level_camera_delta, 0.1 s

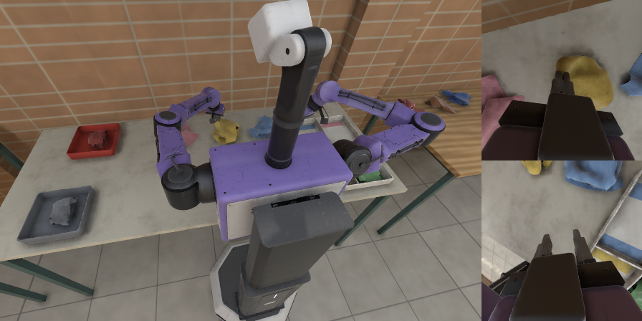R 257 655 789, -46 88 10, 68 27 68, 44. L -103 792 986, 9 92 38, 97 0 -23, 2. Base. Camera 1667, 2 76 65, 100 -3 0

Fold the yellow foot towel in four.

R500500500 L502464492505500499503 B500500500
